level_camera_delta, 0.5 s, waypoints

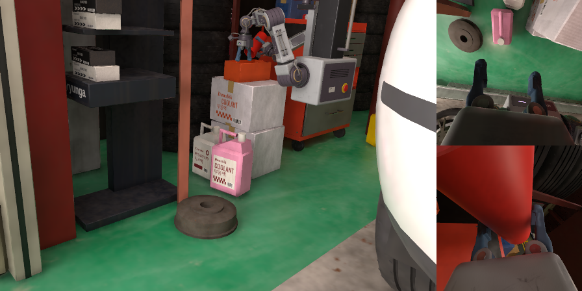R 257 150 2429, -61 -32 73, -29 -77 -57, 69. L 142 203 2004, 0 100 0, 75 0 66, 72. Base. Camera 923, 2 32 95, 100 -6 0

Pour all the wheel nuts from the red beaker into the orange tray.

R511516522466500517492 B500500500
